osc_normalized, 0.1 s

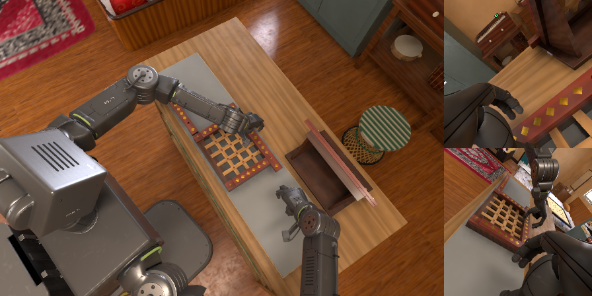R 458 -267 165, -1 1 -100, 40 92 0, 39, tips 12 13 105, 20 65 105, 5 66 105, -8 34 55, -18 33 50. L 593 -2 72, -2 -2 -100, -99 13 1, 41, tips 11 -13 105, 19 -67 105, 3 -68 104, -8 -34 55, -17 -33 50. Base. Camera 215 -252 1041, 24 27 -93, 74 -68 -1

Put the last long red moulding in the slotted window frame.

[0.000, 0.000, 0.000, 0.000, 0.000, 0.000, 0.03, 0.000, 0.000, 0.000, 0.000, 0.000, 0.000, 0.000, 0.000, 0.000, 0.000, 0.000, 0.000, 0.000, 0.000, 0.000, -0.051, 0.138, 0.016, 0.006, -0.005, 0.000, -0.02, 0.004, -0.007, 0.003, 0.000, 0.000, 0.000, 0.003, 0.007, 0.001, 0.000, 0.000, 0.000, 0.000, 0.000, 0.000, 0.000, 0.000, 0.000]
